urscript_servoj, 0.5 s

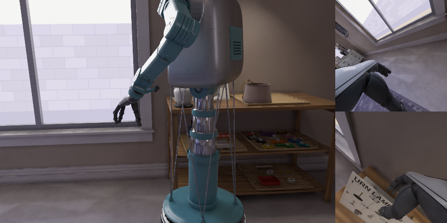R joints 88 23 91 51 -83 -81 -19, 421 -630 1017, -29 41 -86, 49 -71 -50, 46, tips 15 16 124, 24 77 126, 6 77 125. L joints -60 47 8 124 0 -27 48, 191 375 804, 0 0 -100, -100 0 0, 96, tips 15 12 123, 21 -106 124, 4 -106 125. Torso joints 384. Base. Camera -537 1222 1097, 52 -83 -22, -85 -52 -2
servoj([1.5335, 0.4004, 1.5911, 0.8912, -1.4439, -1.4111, -0.3390]) # right
rq_move(133) # right
set_thumb([0.015, 0.016, 0.124]) # right
set_index([0.024, 0.077, 0.126]) # right
set_middle([0.006, 0.077, 0.125]) # right
servoj([-1.0409, 0.8182, 0.1368, 2.1650, 0.0000, -0.4690, 0.8311]) # left
rq_move(0) # left
set_thumb([0.015, 0.012, 0.123]) # left
set_index([0.021, -0.106, 0.124]) # left
set_middle([0.004, -0.106, 0.125]) # left
set_torso([0.384])
set_base([0.000, 0.000, 0.0000])

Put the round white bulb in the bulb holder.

servoj([1.5496, 0.4133, 1.5762, 0.8721, -1.4492, -1.4259, -0.3308]) # right
set_base([0.000, 0.000, -0.0001])
